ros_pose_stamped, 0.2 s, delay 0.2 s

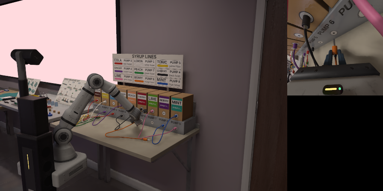R 606 -243 49, 74 38 -56, -15 -72 -68, 17. Base. Camera -1031 -1122 639, 88 43 -20, 44 -90 0
pose: {position: {x: 0.6058, y: -0.2434, z: 0.0486}, orientation: {x: -0.856, y: 0.214, z: -0.355, w: 0.309}}
gripper: {position: 0.0165}
base: {forward: 0.0000, left: 0.0000, turn_left: 0.000}

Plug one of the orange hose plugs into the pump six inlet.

pose: {position: {x: 0.6262, y: -0.2394, z: 0.0384}, orientation: {x: -0.859, y: 0.211, z: -0.357, w: 0.301}}
gripper: {position: 0.0000}
base: {forward: 0.0001, left: 0.0000, turn_left: 0.000}
